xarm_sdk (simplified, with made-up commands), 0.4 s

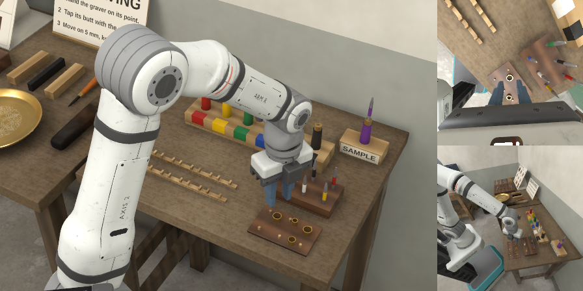R 315 -354 72, 0 1 -100, 38 -92 -1, 27. Base. Camera -566 -135 1039, 73 -8 -68, -12 -99 -1
arm.set_servo_cartesian([314.6, -353.8, 72.4, -179.7, -0.4, 22.4])
arm.set_gripper_position(208)
base.move(0.0, 0.0, 0.0)

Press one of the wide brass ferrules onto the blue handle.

arm.set_servo_cartesian([311.5, -352.1, 49.0, -180.0, 0.0, 23.4])
arm.set_gripper_position(205)
base.move(-0.1, 0.0, 0.0)
